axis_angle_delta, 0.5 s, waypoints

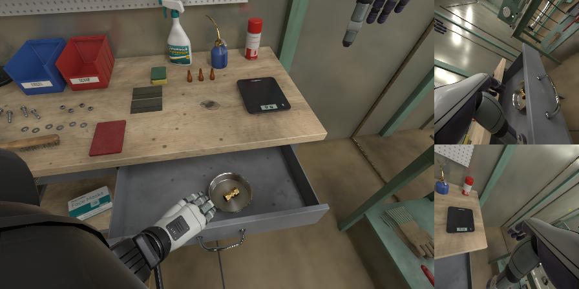R 553 80 1305, 0 0 -100, 100 0 0, 93, tips 15 -10 122, 21 103 119, 4 105 123, -13 105 119, -28 101 98. L 222 210 920, 37 27 -89, -90 35 -26, 93, tips 15 10 122, 21 -104 119, 4 -105 123, -13 -105 120, -28 -102 98. Camera 93 45 1457, 52 38 -77, 58 -81 0

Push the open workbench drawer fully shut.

right position: 0.0 0.0 0.0; rotation: 0.32 -0.95 0.01 0.1
left position: -5.4 -0.2 -0.2; rotation: 0.71 -0.70 0.03 4.5; thumb: 0.0 0.0 0.0; index: 0.0 0.0 0.0; middle: 0.0 0.0 0.0; ring: 0.0 0.1 0.0; little: 0.0 0.1 0.0
